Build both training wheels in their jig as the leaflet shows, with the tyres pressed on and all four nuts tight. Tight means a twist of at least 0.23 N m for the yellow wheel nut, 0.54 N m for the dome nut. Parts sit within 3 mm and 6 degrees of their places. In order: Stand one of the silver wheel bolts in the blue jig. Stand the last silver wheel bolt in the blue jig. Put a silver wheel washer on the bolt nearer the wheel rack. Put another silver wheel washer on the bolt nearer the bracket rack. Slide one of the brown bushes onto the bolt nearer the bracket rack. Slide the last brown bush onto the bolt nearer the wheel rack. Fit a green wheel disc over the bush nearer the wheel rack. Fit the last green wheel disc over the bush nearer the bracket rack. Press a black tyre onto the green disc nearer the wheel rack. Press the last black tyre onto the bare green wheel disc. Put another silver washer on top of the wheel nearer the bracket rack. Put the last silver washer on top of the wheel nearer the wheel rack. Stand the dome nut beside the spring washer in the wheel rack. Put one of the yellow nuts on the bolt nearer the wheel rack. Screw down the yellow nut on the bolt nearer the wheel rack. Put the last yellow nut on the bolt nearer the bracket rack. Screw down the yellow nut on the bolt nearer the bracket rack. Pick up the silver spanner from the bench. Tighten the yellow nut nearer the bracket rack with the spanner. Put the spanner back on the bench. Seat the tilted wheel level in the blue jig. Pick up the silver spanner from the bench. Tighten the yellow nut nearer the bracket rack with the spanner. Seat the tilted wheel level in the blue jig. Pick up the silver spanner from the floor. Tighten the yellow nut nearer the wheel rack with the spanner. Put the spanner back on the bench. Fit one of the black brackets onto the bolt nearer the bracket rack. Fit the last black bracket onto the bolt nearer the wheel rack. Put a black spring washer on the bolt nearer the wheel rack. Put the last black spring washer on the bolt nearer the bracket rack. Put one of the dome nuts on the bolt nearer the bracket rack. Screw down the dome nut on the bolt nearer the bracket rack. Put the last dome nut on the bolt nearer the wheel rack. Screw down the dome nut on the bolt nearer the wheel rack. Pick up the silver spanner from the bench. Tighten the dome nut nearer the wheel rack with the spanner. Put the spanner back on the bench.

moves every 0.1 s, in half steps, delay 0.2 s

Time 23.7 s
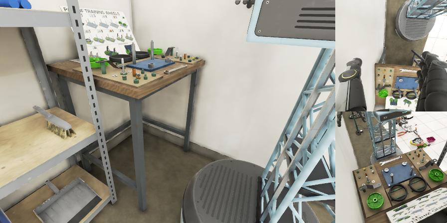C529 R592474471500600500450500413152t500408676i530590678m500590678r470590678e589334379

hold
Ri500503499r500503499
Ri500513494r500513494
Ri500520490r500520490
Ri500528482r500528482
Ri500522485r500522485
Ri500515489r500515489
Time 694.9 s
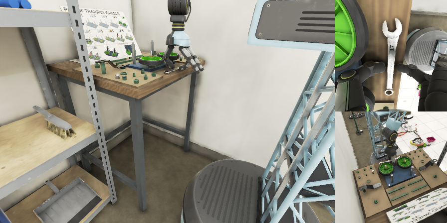C529 R515550459503600498584497445027t500474657i530622660m500524660r470624657e501379406

hold
hold
R500502500
hold
hold
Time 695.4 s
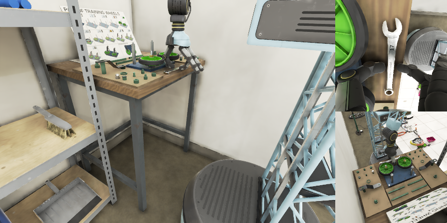C529 R515550458503600498584497445027t500474657i530622660m500524660r470624657e501379406

hold
Rt500502500i500503497m500499500
Rt500505500m500495500
hold
Rm500495500
Rt500503500m500495500
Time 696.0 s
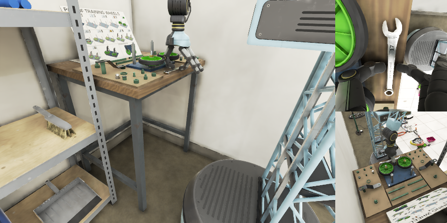C529 R515550458503600498584497445020t500477657i530621660m500521660r470624657e501379406

Rt500503500m500495500
Rt500503500m500495500
Rt500504500m500495500
Rt500499500m500499500
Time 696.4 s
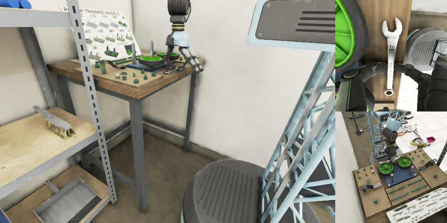C529 R515550458503600498584497445012t500480658i530621660m500516660r470624657e501379406

Rt500501499i500502498m500497498r500498502
Ri500498502m500495497r500493506
Rt500502498i500495504
Rt500503499i500494504r500492506
Ri500494504r500492506
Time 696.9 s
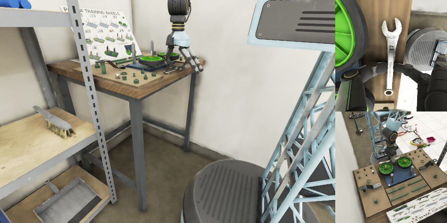C529 R515550458503600498584497445011t500480657i530618663m500515659r470619661e501379406

Ri500494504r500492506
Ri500492505r500492505
Ri500492505r500492505
Ri500493504r500493504
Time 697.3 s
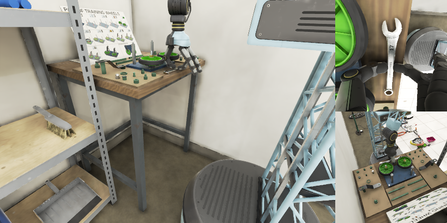C529 R515550458503600498584497445011t500481657i530610668m500515660r470611668e501379406

Ri500494503r500493504
hold
R500498500i500496502r500496502
R500492500
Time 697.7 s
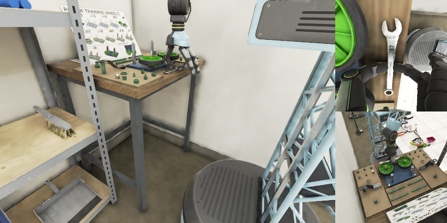C529 R515550458503600498584497445011t500481657i530602673m500515660r470602673e501379406

R500488500
R500484498
R500488498
R500492500
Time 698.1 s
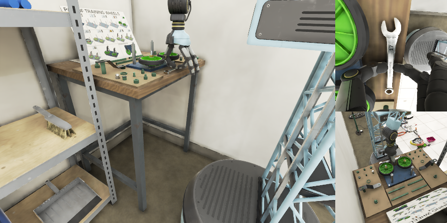C529 R515548458503600498584497445010t500481658i530600674m500514660r470600674e501378404

hold
hold
hold
R500494500t500505498m500493497
R500490502t500507497i500499501m500490496r500498501
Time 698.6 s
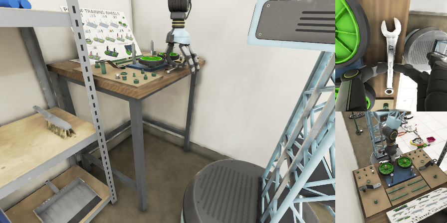C529 R515547458503600498584497445010t500481658i530600674m500514660r470600674e502377404

R500490500i500497502m500490495r500497502
R500496500i500496502m500489494r500496502
Rr500496502
hold
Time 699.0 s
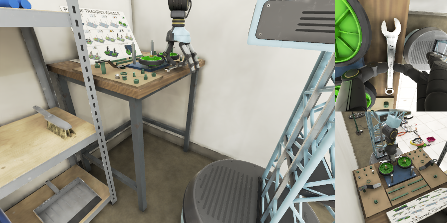C529 R515546458503600498584497445010t500481658i530597675m500514660r470597675e502376403

Ri500498501
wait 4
R495464495495498495500
R488432487490498490500
R479430473492494490500
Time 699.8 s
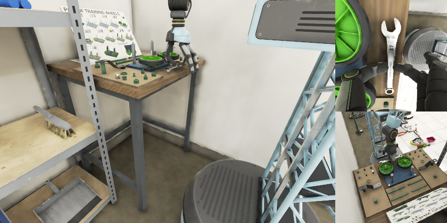C529 R515544458504600497584495446010t500481658i530595677m500514660r470595676e502376401

R474456458497488495500
R469472451498484500500
R466476446500482500500e508480438
R460482443500478500500
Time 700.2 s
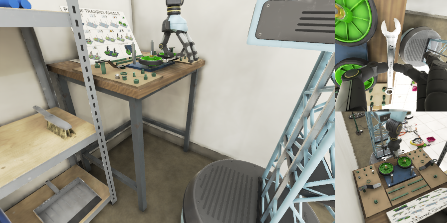C529 R510533451508600494587490452010t500481658i530595677m500514660r470595676e503371387

R455492438500474498500
R452496435498472500500
R450496437498470500500
R452496445500472500500
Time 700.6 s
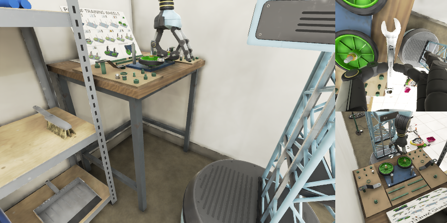C529 R501531438509599496594490468010t500481658i530595677m500514660r470595676e504368375

R456500456500476500500
R458502463500478500500
R458502467500480502500
R456504483500482502500
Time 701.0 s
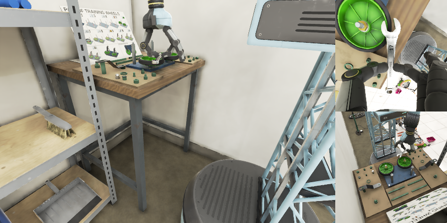C529 R492531429510599498598489485010t500481658i530595677m500514660r470595676e504368367

R458508504498484500500
R471508514
hold
hold
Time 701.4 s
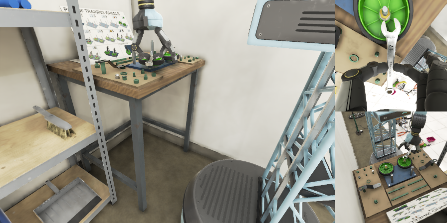C529 R484532428511599498599489496010t500481658i530595677m500514660r470595676e501370365

R502498498502500502500
hold
hold
hold
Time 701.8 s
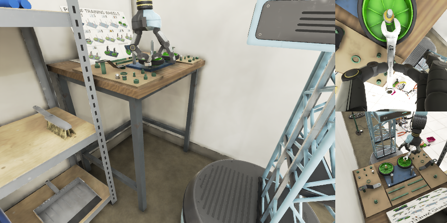C529 R484532428510599498599490496010t500481658i530595677m500514660r470595676e502370366

hold
R504500503500498498500
R505502505500496498500
R505502507
R502500509
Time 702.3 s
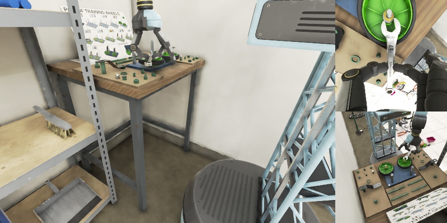C529 R485533428511599499599489497010t500481658i530595677m500514660r470595676e502370366

R498498510
R496500509
R499500506
hold
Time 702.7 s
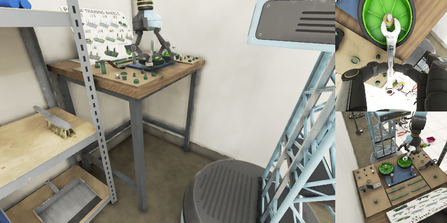C529 R484533430511599499599489498010t500481658i530595677m500514660r470595676e501371367

hold
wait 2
R499498504
R498498508
R496498509
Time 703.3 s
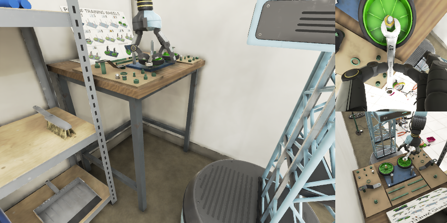C529 R484533430511599499599489498010t500481658i530595677m500514660r470595676e501371367

R496498507502502502500
R497498505
hold
hold
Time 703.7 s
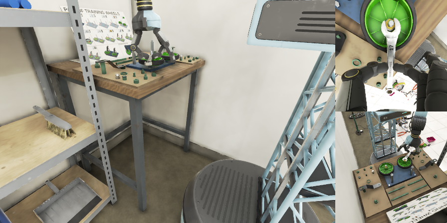C529 R484533432510600499599490497010t500481658i530595677m500514660r470595676e501371368

hold
hold
R494500501500510500500
R485500501500518500500
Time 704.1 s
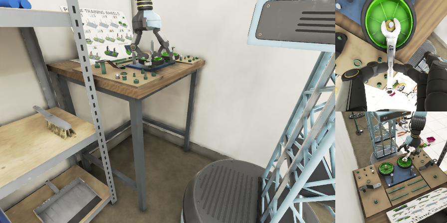C529 R484533432510600499599490497010t500481658i530595677m500514660r470595676e501371368

hold
R496498499
hold
hold
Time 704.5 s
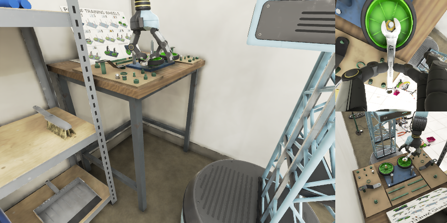C529 R482533432510600499599490489010t500481658i530595677m500514660r470595676e499372367

hold
R492500500500510500500
R485498501500518500500
R487498502500516500500
R494498501
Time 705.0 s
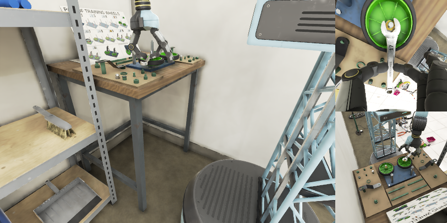C529 R481533432510600498598490485010t500481658i530595677m500514660r470595676e499373366

hold
hold
R491500502500510500500
R485498503500518500500
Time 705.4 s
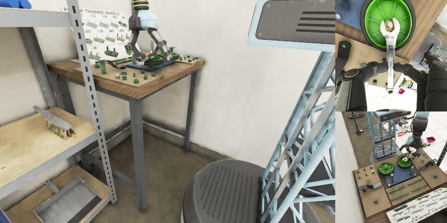C529 R480533432510599498597490480010t500481658i530595677m500514660r470595676e498374366

R487498504500516500500
hold
hold
R504500499500490500500
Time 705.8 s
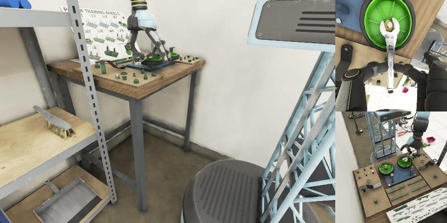C529 R478532432510599496595490472010t500482658i530595677m500515661r470595676e497375365

R511500496500482500500m500487493r500499500
R511500498500486500500
hold
hold
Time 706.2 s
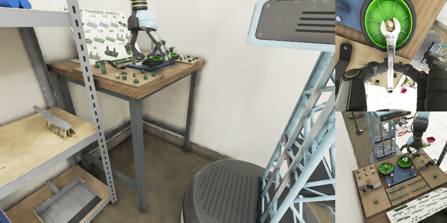C529 R479533432510599497597490479010t500482658i530595677m500515661r470595676e498374366

R500498500
hold
hold
hold
R494500501500508500500
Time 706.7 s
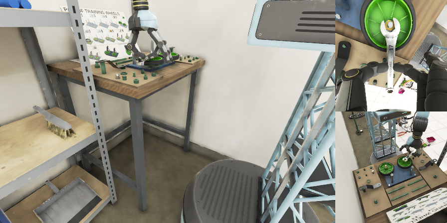C529 R480533432510599497597490480009t500482658i530595677m500514661r470594676e498374366

R487500502500516500500
R483500503500520500500
R485500503500518500500
R489500504502512502500
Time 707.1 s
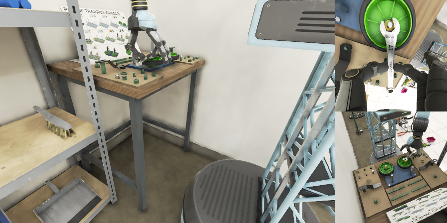C529 R478533432510599496595489472010t500482658i530595677m500515661r470594676e497375365

hold
R496498501
R496498501500500500500
hold
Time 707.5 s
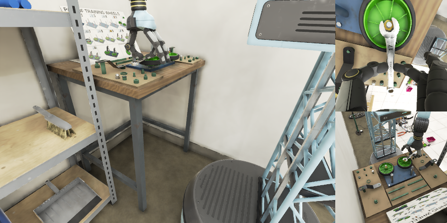C529 R477533433509600496594490467010t500482658i530595677m500515661r470594676e496376365

hold
R491500502500508500500
R487500505500514500500
R489500504500512500500
